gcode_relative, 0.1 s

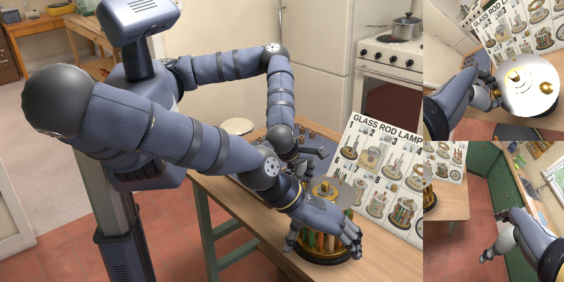R 413 -372 340, 0 0 -100, 100 0 0, 96, tips 15 -12 123, 21 106 124, 4 106 125, -13 107 122, -28 104 102. L 449 8 208, 0 0 -100, -53 -85 0, 29, tips 15 -24 125, 24 -69 125, 7 -69 126, -10 -40 66, -21 -39 59. Base. Camera 287 -917 892, -8 87 -49, 99 3 -11

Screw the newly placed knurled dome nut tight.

T2 G91 G1 X-0.4 Y0.5 Z-0.1 A-0.1 B0.0 C3.9 S29.4
